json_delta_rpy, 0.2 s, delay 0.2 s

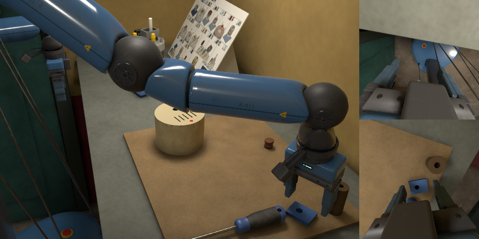R 634 -512 904, 12 7 -99, 51 -86 0, 66. L 161 211 865, 0 0 -100, 0 -100 0, 94. Base. Camera 246 -959 1406, 23 83 -51, 96 -28 -1

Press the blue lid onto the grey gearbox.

{"right": {"position": {"x": -1.5, "y": 0.4, "z": -4.4}}}
